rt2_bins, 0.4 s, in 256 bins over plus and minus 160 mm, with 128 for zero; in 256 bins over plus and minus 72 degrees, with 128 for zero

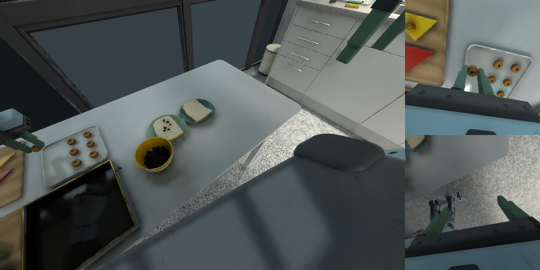R 323 -447 332, 0 0 -100, 0 -100 0, 110. L 662 356 67, 0 0 -100, 17 -99 0, 24. Base. Camera 210 -34 447, 52 -26 -81, -45 -89 0

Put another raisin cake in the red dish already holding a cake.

0 128 128 128 128 128 128 0 81 185 133 128 128 128 205 128 128 128
